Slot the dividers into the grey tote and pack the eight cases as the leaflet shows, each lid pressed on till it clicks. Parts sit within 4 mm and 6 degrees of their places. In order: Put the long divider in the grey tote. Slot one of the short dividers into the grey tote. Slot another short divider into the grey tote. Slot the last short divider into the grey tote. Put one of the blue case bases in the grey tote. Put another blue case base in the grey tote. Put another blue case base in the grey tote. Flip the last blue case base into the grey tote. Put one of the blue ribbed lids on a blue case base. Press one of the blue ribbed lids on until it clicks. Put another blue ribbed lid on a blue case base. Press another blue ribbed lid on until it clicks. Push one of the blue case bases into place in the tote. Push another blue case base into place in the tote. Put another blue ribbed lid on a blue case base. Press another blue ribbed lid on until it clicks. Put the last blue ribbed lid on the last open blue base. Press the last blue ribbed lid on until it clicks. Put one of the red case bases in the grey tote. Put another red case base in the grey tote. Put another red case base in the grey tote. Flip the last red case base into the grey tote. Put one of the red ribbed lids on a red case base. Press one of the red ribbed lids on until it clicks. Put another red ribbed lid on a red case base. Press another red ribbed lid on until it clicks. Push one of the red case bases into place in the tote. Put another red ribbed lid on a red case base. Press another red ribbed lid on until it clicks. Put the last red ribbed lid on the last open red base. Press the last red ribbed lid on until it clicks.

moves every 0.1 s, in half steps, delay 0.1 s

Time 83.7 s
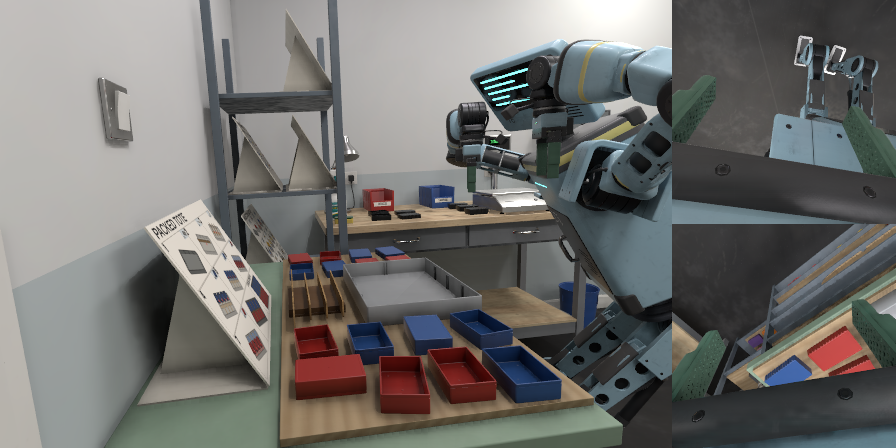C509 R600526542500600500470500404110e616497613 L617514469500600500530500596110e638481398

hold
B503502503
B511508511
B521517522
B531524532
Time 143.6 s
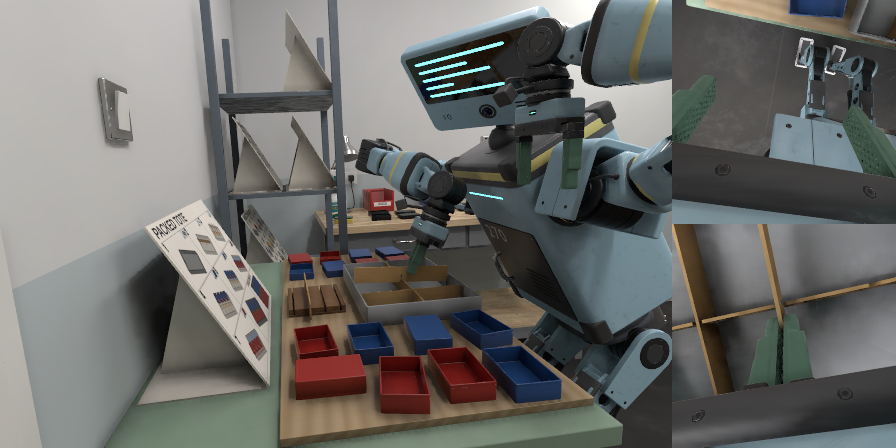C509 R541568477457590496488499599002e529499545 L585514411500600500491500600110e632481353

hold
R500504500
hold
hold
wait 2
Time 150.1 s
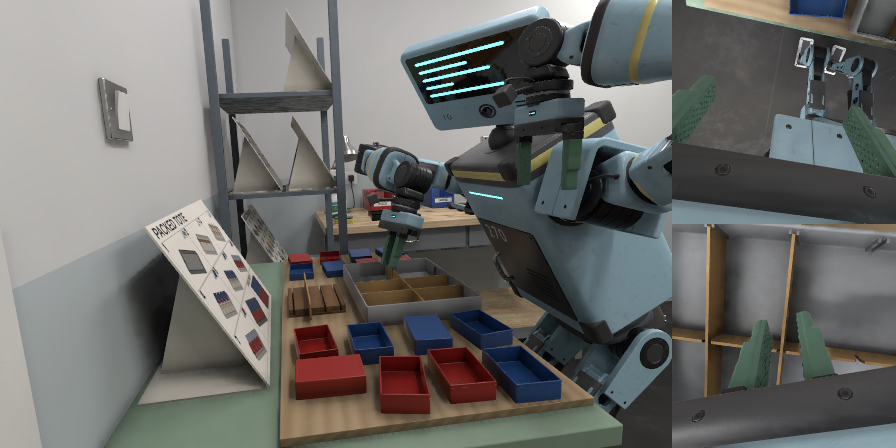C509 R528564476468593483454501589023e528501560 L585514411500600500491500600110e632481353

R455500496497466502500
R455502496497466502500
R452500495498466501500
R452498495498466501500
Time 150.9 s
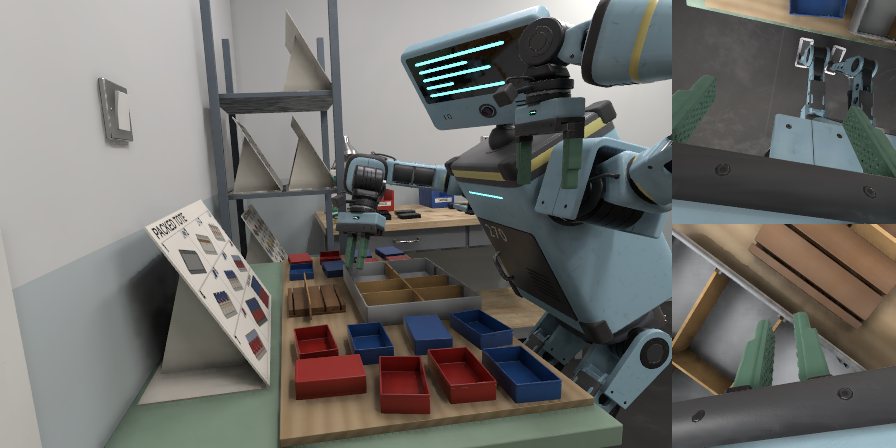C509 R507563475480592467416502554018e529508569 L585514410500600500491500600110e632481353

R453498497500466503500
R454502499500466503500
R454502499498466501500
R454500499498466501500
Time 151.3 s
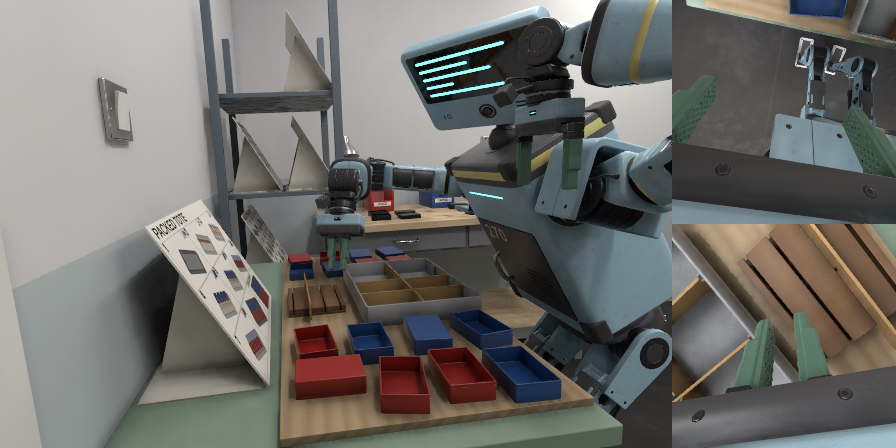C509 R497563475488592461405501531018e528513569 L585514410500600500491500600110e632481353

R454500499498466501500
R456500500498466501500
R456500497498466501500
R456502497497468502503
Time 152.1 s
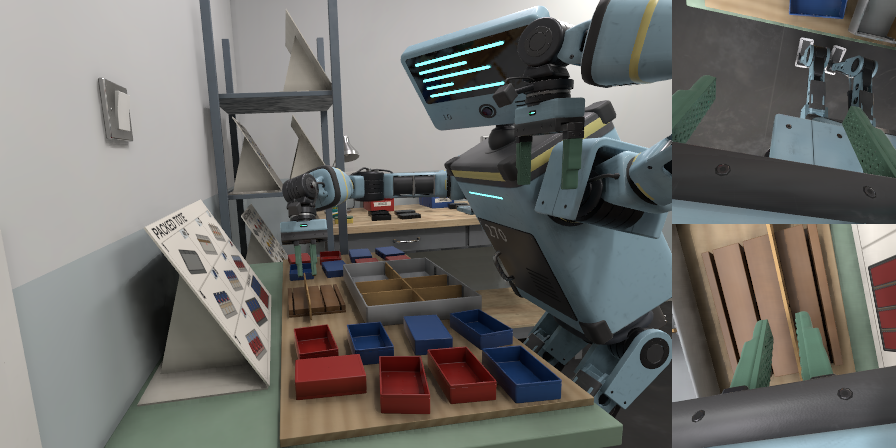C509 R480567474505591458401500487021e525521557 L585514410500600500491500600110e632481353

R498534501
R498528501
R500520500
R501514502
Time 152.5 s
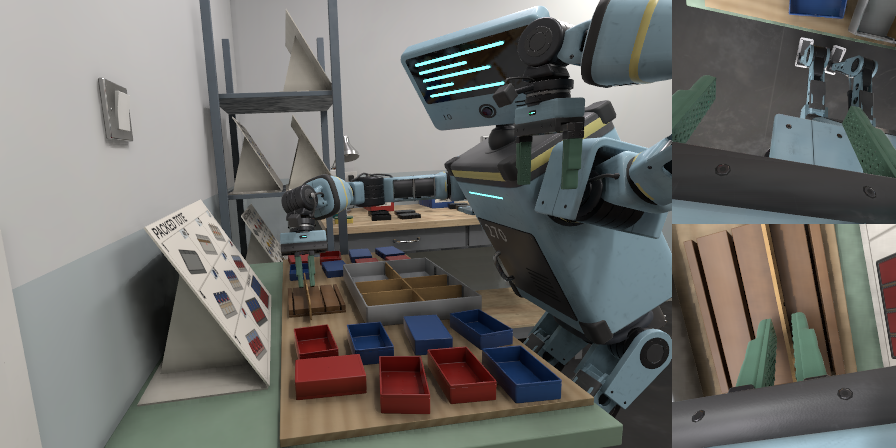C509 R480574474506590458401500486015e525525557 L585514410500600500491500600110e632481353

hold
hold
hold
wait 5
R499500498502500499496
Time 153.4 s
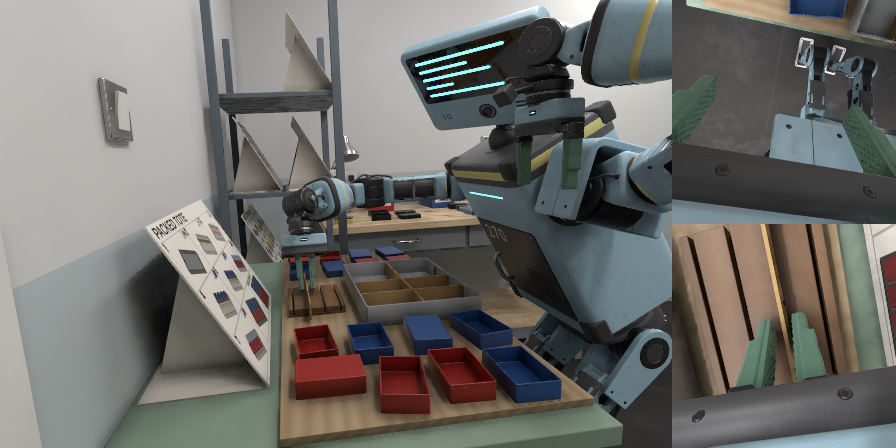C509 R480575475506590457401500486015e525526557 L585514410500600500491500600110e632481353

R497500500502500499491
hold
R500500500501500502495
R499500498
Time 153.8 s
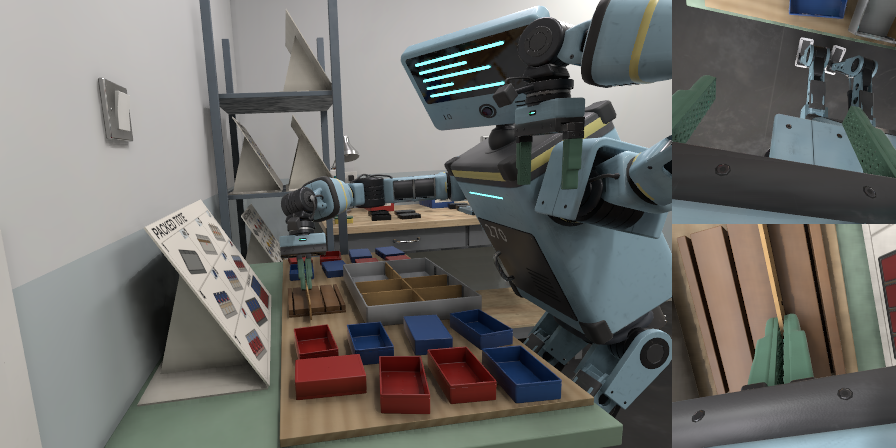C509 R479575475506591458401500486003e525525557 L585514410500600500491500600110e632481353

R497500500500502500500
hold
hold
R500496500
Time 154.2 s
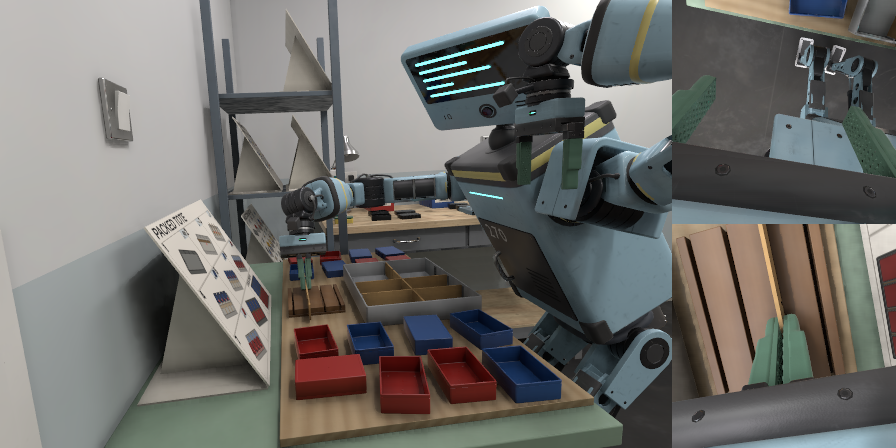C509 R479575475505591458401500487002e525525556 L585514410500600500491500600110e632481353

R500492500
R500484500
R499476498
R499466498
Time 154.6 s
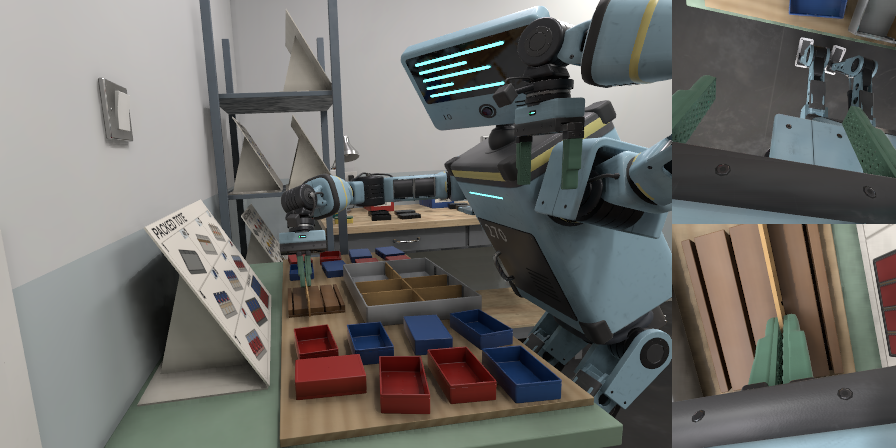C509 R479572475505591458401500487002e525524557 L585514410500600500491500600110e632481353

R499458498
R503452500
R510450503500504500500e501466509
R523464508500516500500
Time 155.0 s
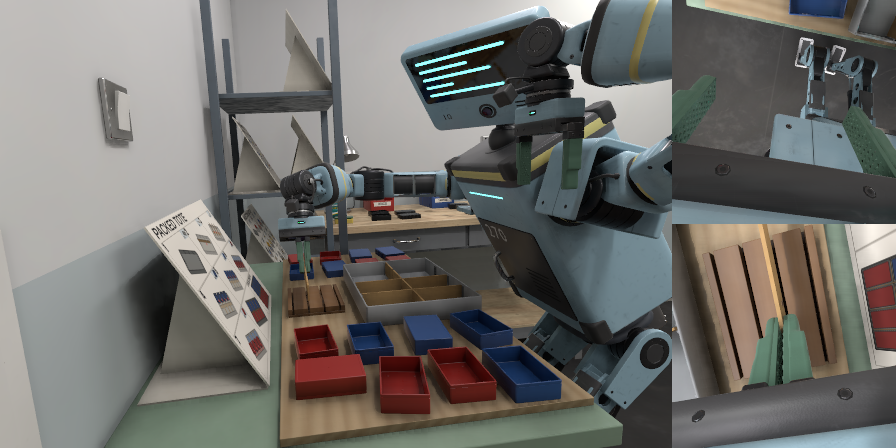C509 R479563474505591458401500488002e525520556 L585514410500600500491500600110e632481353

R537482513500528500500
R545498517500534500500
R546498519500534500500
R546500519500534500500
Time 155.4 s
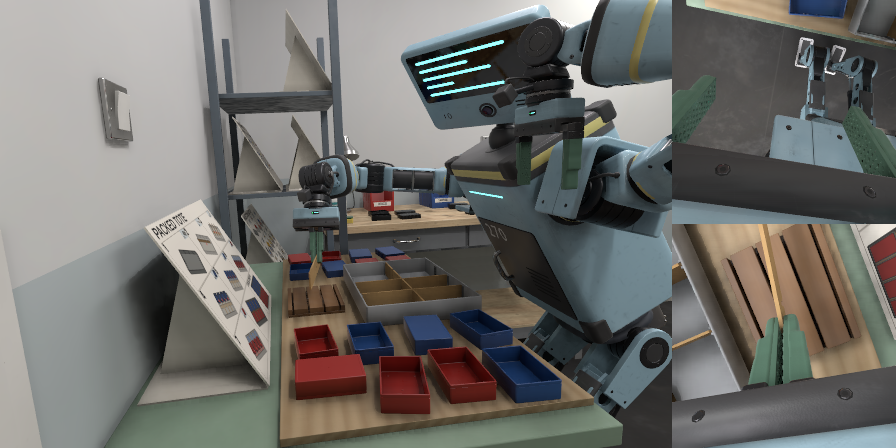C509 R488559477496591458400499509002e527515566 L585514411500600500491500600110e632481353

R545502517500534500500
R545502517499534498500
R545500517499536498500
R543500518502536499500
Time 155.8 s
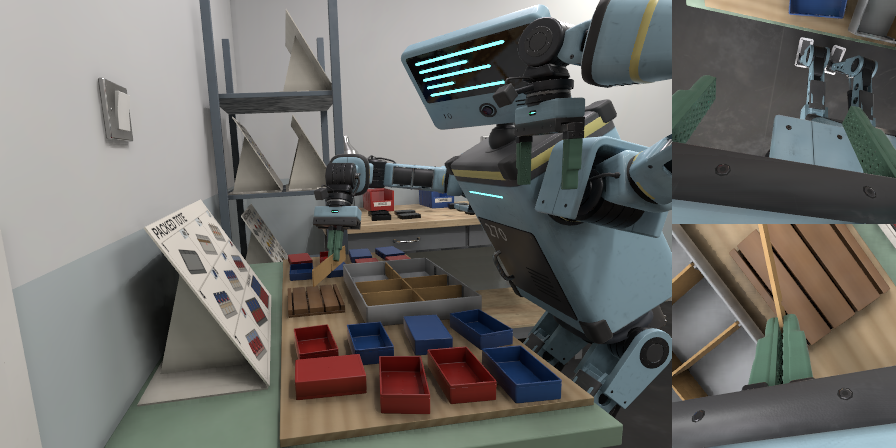C509 R497559481485590460406499534002e530511575 L585514410500600500491500600110e632481353

R543500518502534499500e509474519
R545500517500534500500e511472515
R543500518500534500500
R544502520500534500500
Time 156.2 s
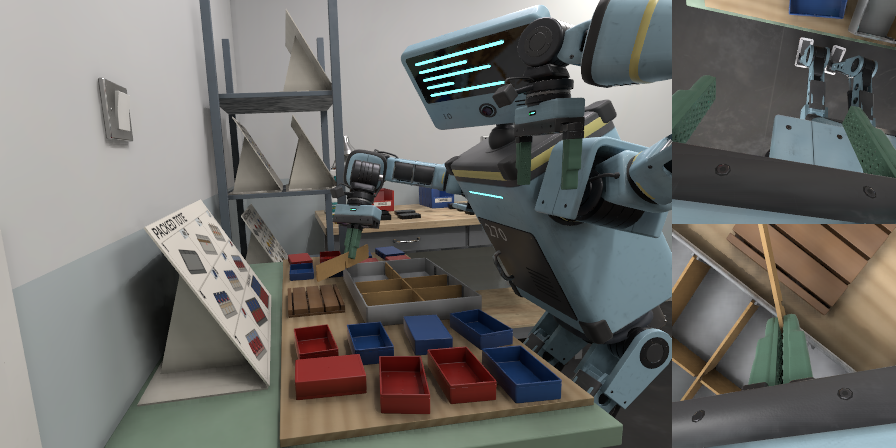C509 R507560485475591466418499558002e532506579 L585514410500600500491500600110e632481353

R545500517500534500500
R545502517502536499500
R545500517502536499500
R545502517500534500500
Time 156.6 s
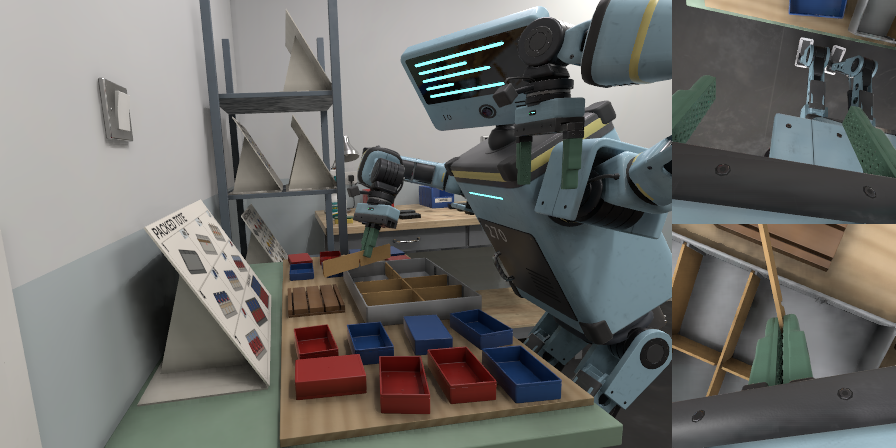C509 R517560489467591474437499577002e533503580 L585514411500600500491500600110e632481353

R545502517500534500500
R546502519500534500500
R547502517500534500500e498478477
R547500517502536499500e498476470
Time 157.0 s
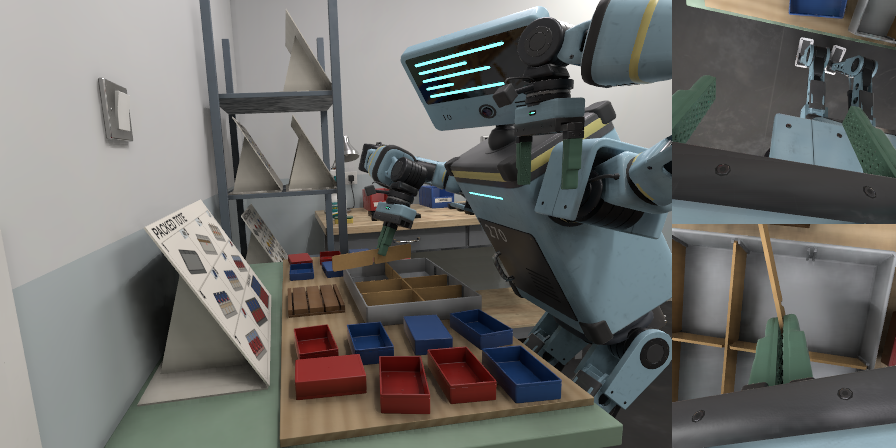C509 R527560492461590483458499591002e533500578 L585514411500600500491500600110e632481353

R547500517502536499500e496480468
R545506517502532499500e496488471
R538508515500526500500e497490472
R524514510500516500500
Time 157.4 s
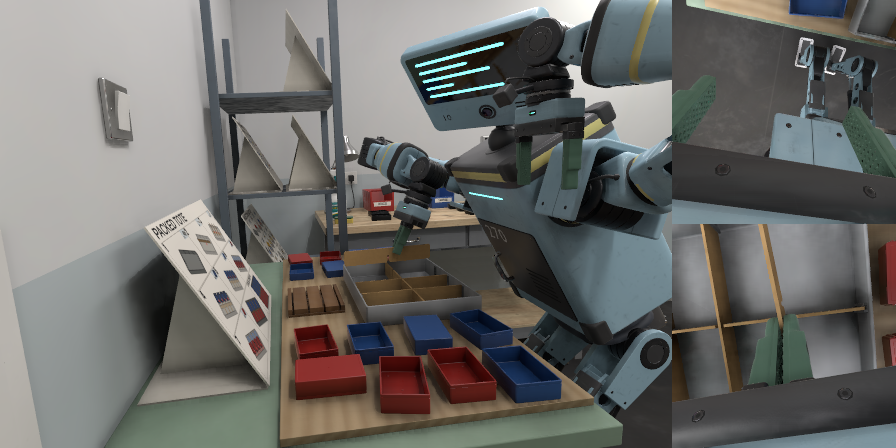C509 R537561496458591494482499598002e532496571 L585514410500600500491500600110e632481353

R509516506500508500500
R503518500
R500514500
R500510500
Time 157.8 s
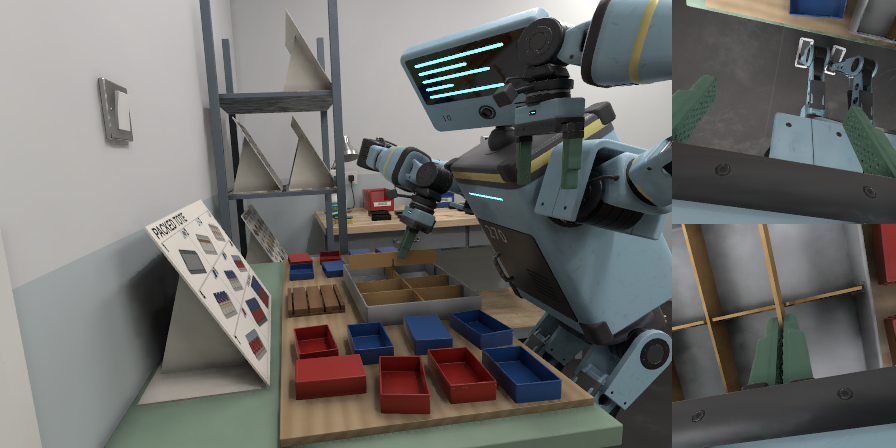C509 R539564497458591496488499599002e531497568 L585514411500600500491500600110e632482353

R500506500
hold
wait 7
R500502500
hold
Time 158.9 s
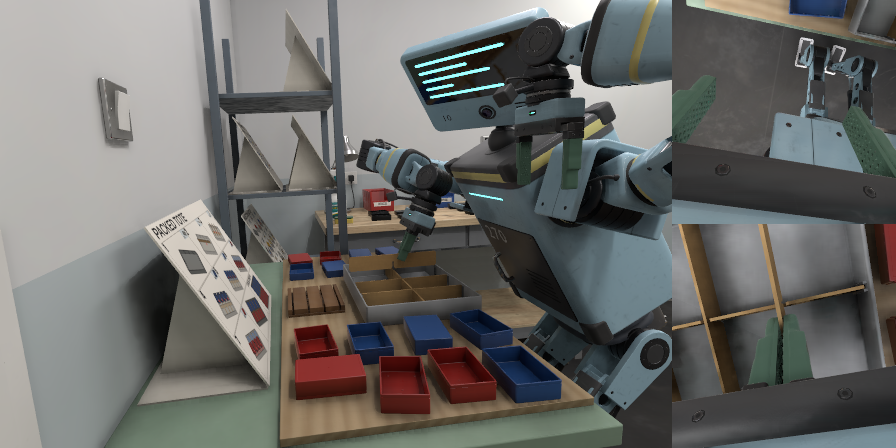C509 R539565497458591496488499599002e531498568 L585514410500600500491500600110e632482353

R500504503
R500504503
hold
R498502501
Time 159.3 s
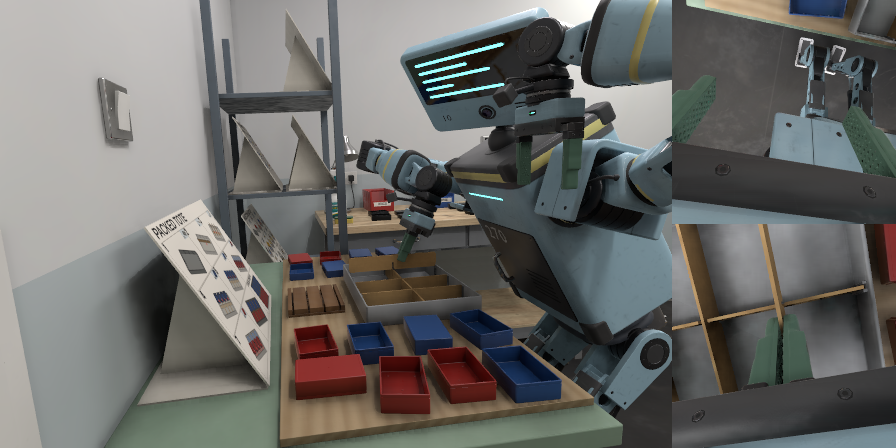C509 R539566497458591496488499599002e531498568 L585514411500600500491500600110e632482353

hold
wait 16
R500502500
R499504498
R499506498
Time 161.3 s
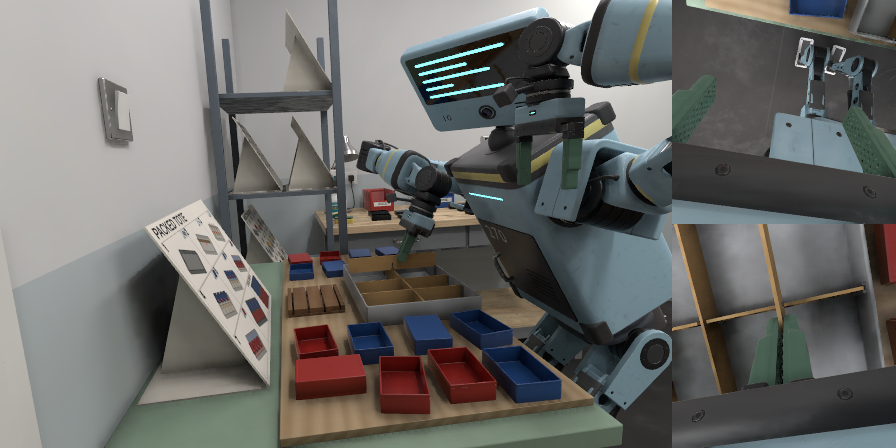C509 R539566497458591496488499599002e531499568 L585514410500600500491500600110e632482353

R500506500
R501506502
hold
hold
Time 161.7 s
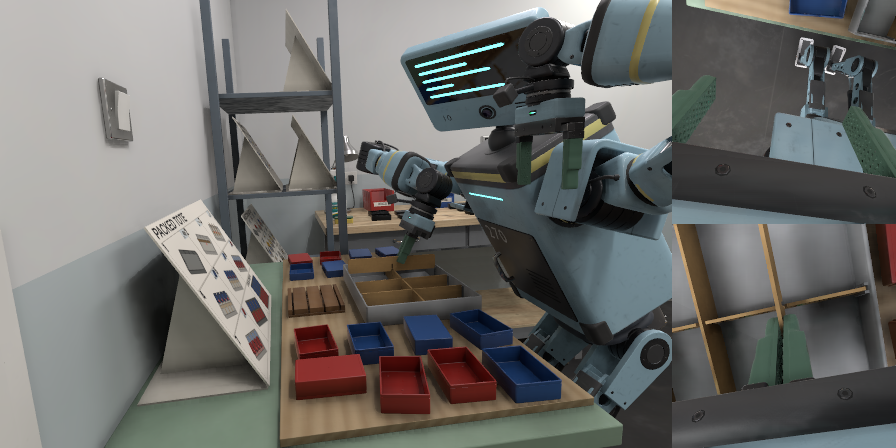C509 R539567497457590496488499599002e530499568 L585514410500600500491500600110e632482353

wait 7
R503502500
hold
hold
R502502499
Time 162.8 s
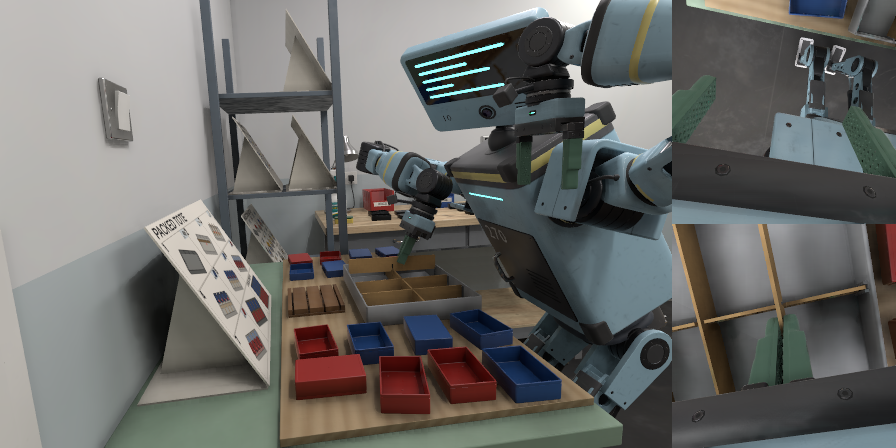C509 R539567497457590496488499599002e530499568 L585514410500600500491500600110e632482353

R502504499
R502506499
R502506499
hold
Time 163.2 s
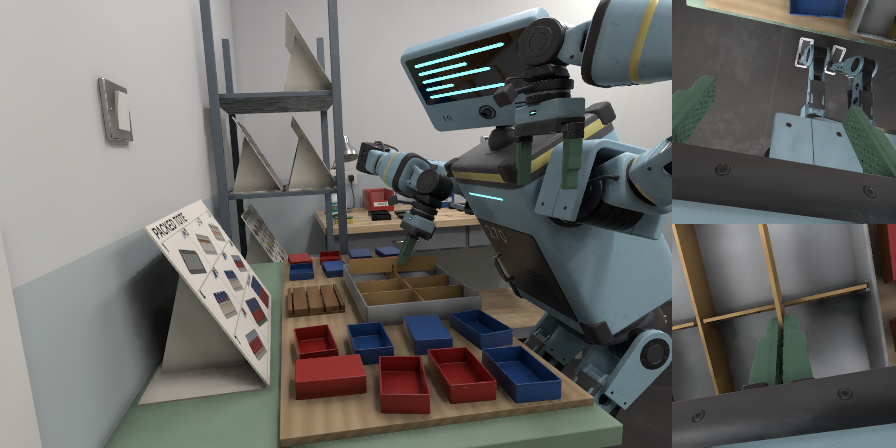C509 R539568497457590496488499599002e530500567 L585514411500600500491500600110e632482353

R502504499
hold
hold
hold
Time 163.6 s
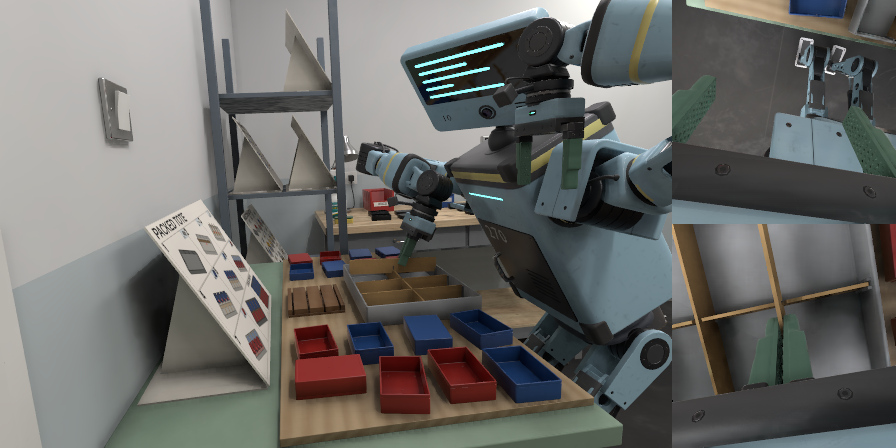C509 R539568497458591496488499599002e530500567 L585514410500600500491500600110e632482353

hold
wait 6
R500502500
R498506501
R498508501
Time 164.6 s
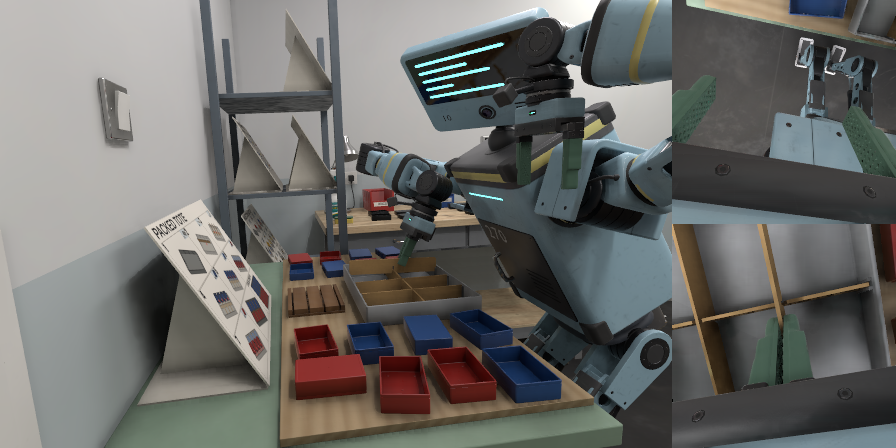C509 R539569497458591496488499599002e530500567 L585514410500600500491500600110e632482353

R498510501
R501512502
R501512502
R500512500
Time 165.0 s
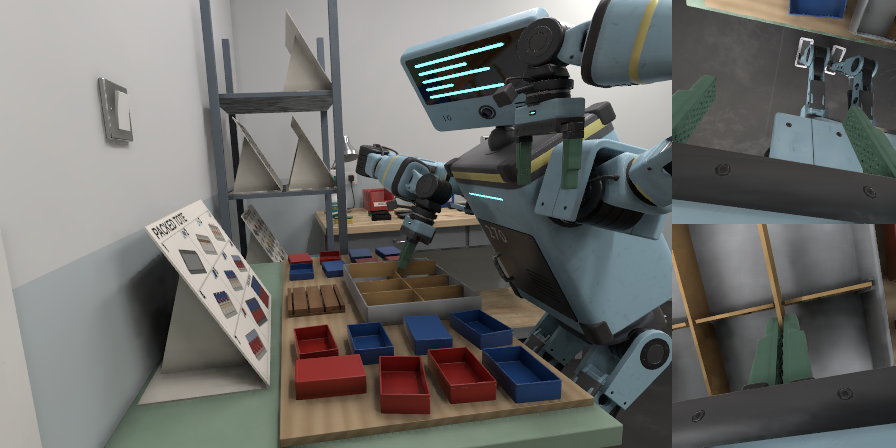C509 R539571497458591496488499599002e529502567 L585514410500600500491500600110e632482353

R500512500
R500512500
R497512500
R497512500
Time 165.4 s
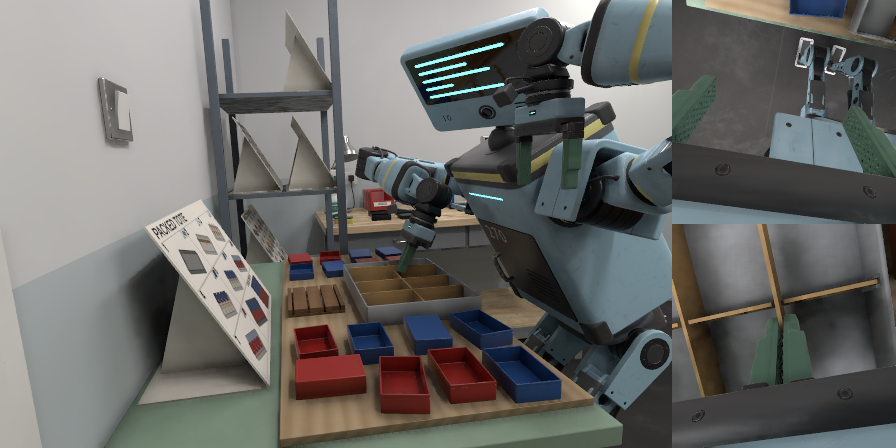C509 R539574497458591496488499599002e529504567 L585514410500600500491500600110e632482353

R500510500
R502510499e498500497
R500510500
R500508500
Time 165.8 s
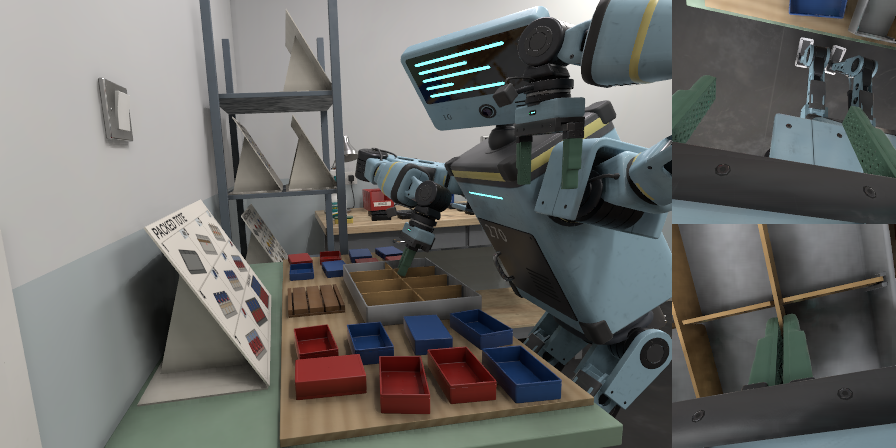C509 R539575497458591496488499599002e529504566 L585514410500600500491500600110e632481353

hold
hold
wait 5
R500504500500500500515
R500502500500500500513
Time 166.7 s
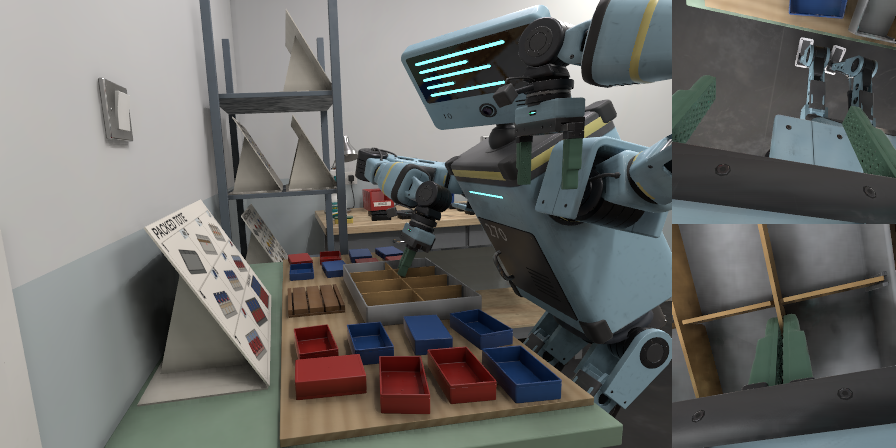C509 R539575497458591496488499599002e529505566 L585514411500600500491500600110e632481353

R498500501
hold
R500498500
R500498500
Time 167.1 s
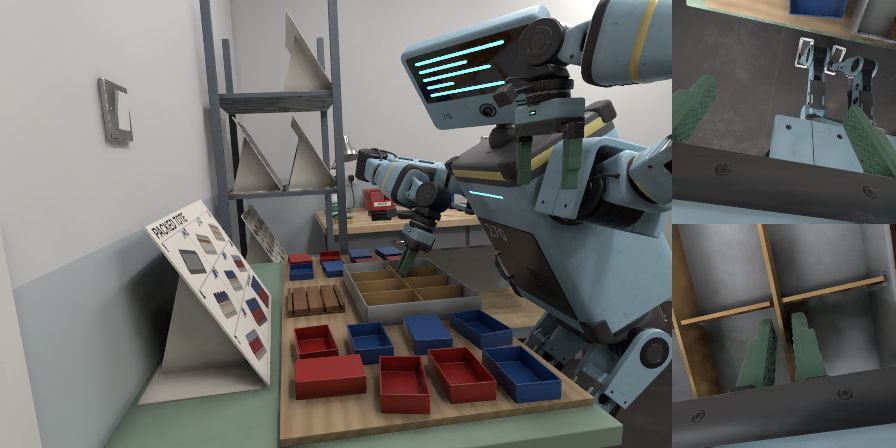C509 R539576497458591496488499599015e529505566 L585514411500600500491500600110e632481353

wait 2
R500494500
R500486500500500500506
R500478500
R503474500
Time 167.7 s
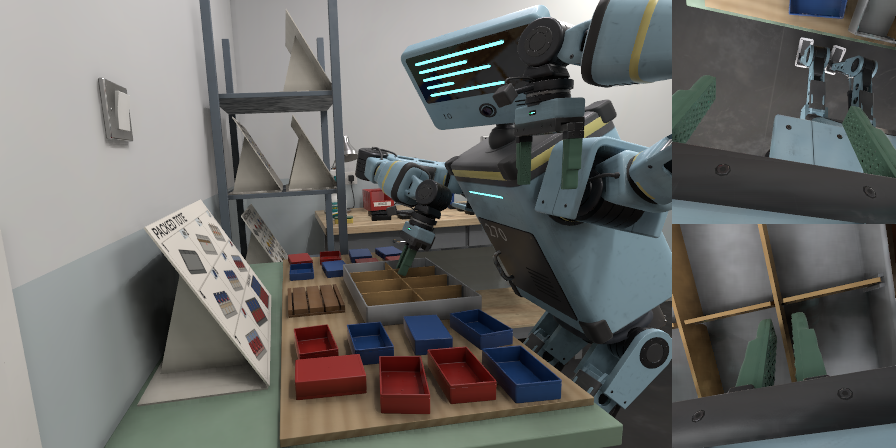C509 R539574497458591496488499599021e529504567 L585514410500600500491500600110e632481353

R503474500
R501476502
R500482500
R502488499500500500503
